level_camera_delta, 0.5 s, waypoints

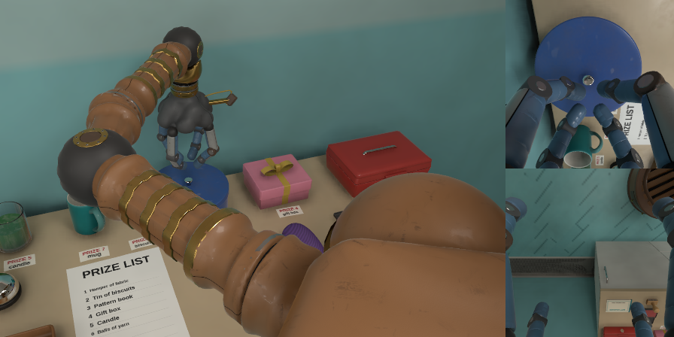R 898 487 482, 0 100 0, -92 0 39, 195, tips 0 -110 179, 109 0 179, 0 109 179, -109 0 179. L -125 707 968, 0 100 0, 92 0 -40, 28, tips 0 27 177, 21 0 175, 0 -20 175, -20 0 175. Camera 1756, 3 60 80, 100 -4 0

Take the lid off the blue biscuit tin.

R500500500500500500500 L501516502500499500510t500502502i508500504m500492504r492500504
